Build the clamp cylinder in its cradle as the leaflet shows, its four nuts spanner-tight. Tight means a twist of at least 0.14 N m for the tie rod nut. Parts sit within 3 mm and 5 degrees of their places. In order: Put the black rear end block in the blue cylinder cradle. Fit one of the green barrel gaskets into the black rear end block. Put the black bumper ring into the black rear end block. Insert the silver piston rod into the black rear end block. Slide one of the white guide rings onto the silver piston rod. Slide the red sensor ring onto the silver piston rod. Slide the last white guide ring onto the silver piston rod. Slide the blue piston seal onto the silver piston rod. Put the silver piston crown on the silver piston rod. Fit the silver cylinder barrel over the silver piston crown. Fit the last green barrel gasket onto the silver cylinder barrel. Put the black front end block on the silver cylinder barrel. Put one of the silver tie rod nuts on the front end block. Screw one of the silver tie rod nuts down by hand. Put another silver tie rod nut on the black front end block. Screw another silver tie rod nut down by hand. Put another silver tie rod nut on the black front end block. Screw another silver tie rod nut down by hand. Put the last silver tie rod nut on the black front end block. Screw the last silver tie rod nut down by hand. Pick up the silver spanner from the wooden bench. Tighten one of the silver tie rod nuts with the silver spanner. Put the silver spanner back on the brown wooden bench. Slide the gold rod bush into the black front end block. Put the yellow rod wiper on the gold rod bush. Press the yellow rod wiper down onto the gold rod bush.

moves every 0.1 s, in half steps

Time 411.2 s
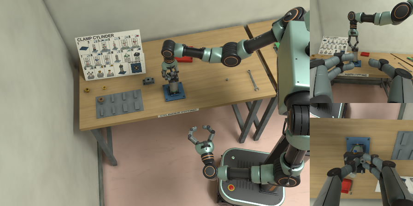C556 R492816501500600500403500474005t500489646i512511647m488509647e570760486 L526809413485491598599498515029t500524629i512477631m488477631e608784343

Rt500509496i500491497m500495497
Rt500511496i500491497m500494497
Rt500510496
R502498499500508500500
R502498499500524500500
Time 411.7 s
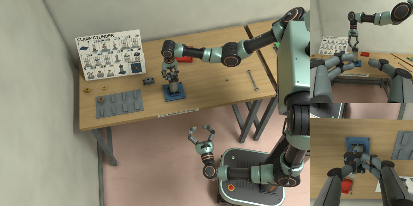C556 R492816501500600500403500476002t500490646i512509647m488509646e570760486 L526809413485491598599498515029t500524629i512477631m488477631e608784343

R501498497500550500500
R501498496500578500500
R501498496500598500500
R501498496500604500500
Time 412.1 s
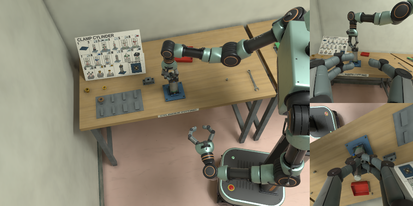C556 R492816500501600500404500526001t500490646i512509647m488509646e569759486 L526809413485491598599498515029t500524629i512477631m488477631e607784343

R499498498500594500500
R499498498501566502500
R502498499501538502500
R502498499500516500500
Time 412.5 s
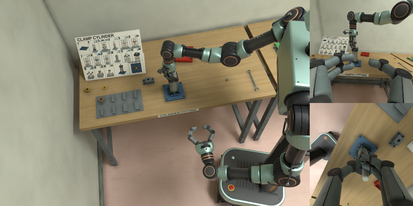C556 R491816500500600500427500568001t500490646i512509647m488509646e569759486 L526809413485491598599498515029t500524629i512477631m488477631e607784343

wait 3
Rt500505498i500497499m500497499
Rt500499500i500499500m500499500
Rt500498500i500502500m500502500
Rt500497500i500503500m500503500
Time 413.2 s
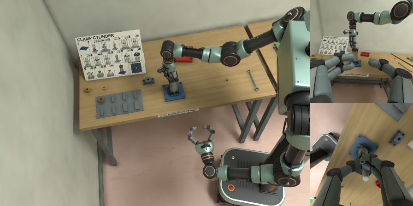C556 R491816500500600500430500571005t500488646i512509647m488510647e569758486 L526809413485491598599498515029t500524629i512477631m488477631e607784343

Rt500497500i500504500m500505500
Rt500496500i500506500m500506500
Rm500505500
Ri500503500m500502500
